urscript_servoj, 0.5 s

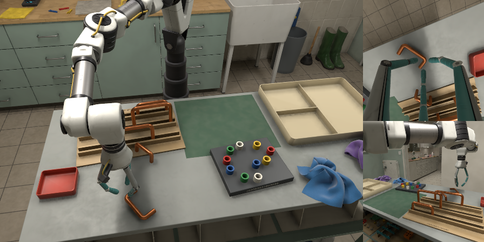R joints 27 93 -44 38 -73 80 -41, 281 -863 78, 0 0 -100, -97 24 0, 34, tips 0 -24 199, 20 12 200, -20 12 199. Torso joints 378. Base. Camera 647 -1203 814, -33 65 -69, 89 46 1
servoj([0.4671, 1.6251, -0.7743, 0.6687, -1.2813, 1.4019, -0.7139])
rq_move(205)
set_thumb([0.000, -0.024, 0.199])
set_index([0.020, 0.012, 0.200])
set_middle([-0.020, 0.012, 0.199])
set_torso([0.378])
set_base([0.000, 0.000, 0.0000])

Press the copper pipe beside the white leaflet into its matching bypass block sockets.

servoj([0.5437, 1.5479, -0.6704, 0.5887, -1.4608, 1.4641, -1.1775])
rq_move(204)
set_middle([-0.021, 0.012, 0.199])
